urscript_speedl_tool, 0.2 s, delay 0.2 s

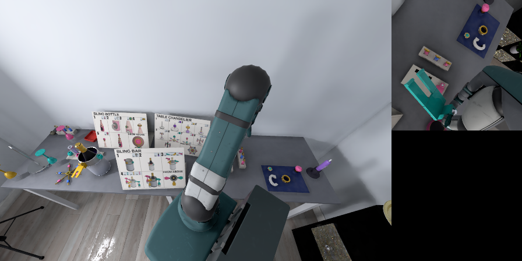R 225 655 529, -61 78 12, 74 62 -27, 5, tips 16 32 124, 17 59 125, 7 45 62. Base. Head -52 49. Camera 993, 0 75 66, 100 0 0

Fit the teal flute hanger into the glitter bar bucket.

speedl(in_tool([-0.025, -0.047, -0.054, 0.02, 0.11, 0.63]), a=5)
rq_move(255)
set_thumb([0.000, 0.000, 0.000])
set_index([0.000, 0.000, 0.000])
set_middle([0.000, 0.000, 0.000])
set_base([0.000, 0.000, 0.00])
set_head([0.00, 0.00])
